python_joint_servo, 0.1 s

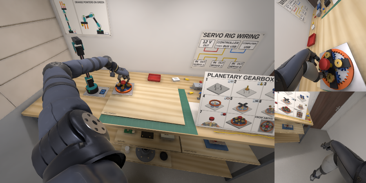R joints 38 123 -29 123 107 -51 18, 388 -434 268, 0 0 -100, 100 0 0, 96, tips 15 -12 123, 21 106 124, 4 106 125, -13 107 122, -28 104 102. L joints 31 90 -47 66 124 -45 -64, 459 687 54, 7 19 -98, -93 36 0, 19, tips 16 -23 124, 15 -70 125, 6 -44 74, -10 -40 66, -21 -39 60. Torso joints 585. Base. Head 52 40. Camera 103 67 547, 47 60 -64, 79 -62 0
right.servo_j([0.667, 2.138, -0.507, 2.155, 1.873, -0.899, 0.321])
right.gripper.move(0.096)
right.move_thumb(0.015, -0.012, 0.123)
right.move_index(0.021, 0.106, 0.124)
right.move_middle(0.004, 0.106, 0.125)
right.move_ring(-0.013, 0.107, 0.122)
right.move_little(-0.028, 0.104, 0.102)
left.servo_j([0.540, 1.575, -0.813, 1.152, 2.157, -0.780, -1.118])
left.gripper.move(0.019)
left.move_thumb(0.016, -0.023, 0.124)
left.move_index(0.015, -0.070, 0.125)
left.move_middle(0.006, -0.044, 0.074)
left.move_ring(-0.010, -0.040, 0.066)
left.move_little(-0.021, -0.039, 0.060)
torso.move(0.585)
base.move(0.000, 0.000, 0.000)
head.move(0.905, 0.696)

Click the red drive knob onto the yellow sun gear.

left.servo_j([0.545, 1.570, -0.808, 1.147, 2.144, -0.788, -1.113])
left.gripper.move(0.015)
left.move_thumb(0.015, -0.027, 0.124)
left.move_index(0.015, -0.066, 0.125)
left.move_middle(0.006, -0.043, 0.074)
